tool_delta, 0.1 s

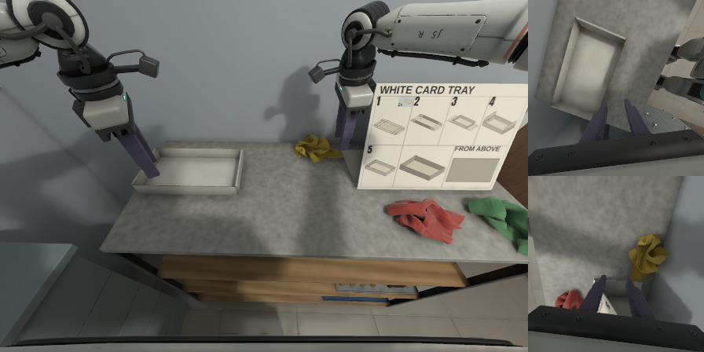R 224 322 425, 16 99 3, 6 -4 100, 46. L -261 295 294, 0 100 0, 48 0 -88, 40. Base. Head 0 49. Camera 1355, 0 75 66, 100 0 0

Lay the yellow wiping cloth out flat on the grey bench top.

R498529517496492497494 L500500500500500500500 B500500500 E501500
